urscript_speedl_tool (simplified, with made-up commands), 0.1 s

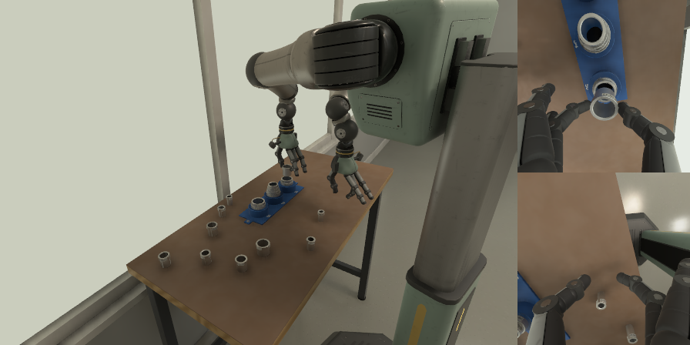R 279 560 949, 1 100 -2, 63 -2 -78, 38, tips 0 -29 145, 23 103 129, 0 27 146, -23 103 129. L 93 529 1129, 1 100 -3, -64 3 77, 36, tips 0 28 145, 23 -77 145, 0 -25 146, -23 -78 145. Base. Camera 645, -2 44 90, 100 5 0

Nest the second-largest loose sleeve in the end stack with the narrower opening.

right: speedl(in_tool([-0.004, 0.001, 0.000, 0.00, 0.00, 0.00]), a=5)
right: rq_move(179)
right: set_thumb([0.000, 0.000, 0.000])
right: set_index([0.000, 0.000, 0.000])
right: set_middle([0.000, 0.000, 0.000])
right: set_ring([0.000, 0.000, 0.000])
left: speedl(in_tool([0.001, 0.001, 0.011, 0.00, 0.00, 0.00]), a=5)
left: rq_move(212)
left: set_thumb([0.000, 0.000, 0.000])
left: set_index([0.000, 0.000, 0.000])
left: set_middle([0.000, 0.000, 0.000])
left: set_ring([0.000, 0.000, 0.000])
set_base([0.000, 0.000, 0.00])
